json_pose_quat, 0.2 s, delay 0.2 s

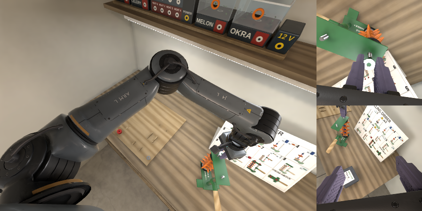R 542 -398 553, 30 66 -69, 94 -10 32, 94. L 541 73 247, 1 0 -100, 40 92 0, 21. Base. Camera 200 63 841, 32 52 -79, 85 -53 0
{"right": {"position": [0.542, -0.398, 0.553], "rotation": [0.134, -0.641, -0.658, -0.372], "gripper": 0.094}, "left": {"position": [0.541, 0.073, 0.247], "rotation": [0.003, 0.202, 0.979, 0.000], "gripper": 0.021}, "base": [0.000, 0.000, 0.000]}

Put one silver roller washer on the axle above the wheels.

{"left": {"position": [0.533, 0.076, 0.245], "gripper": 0.010}}
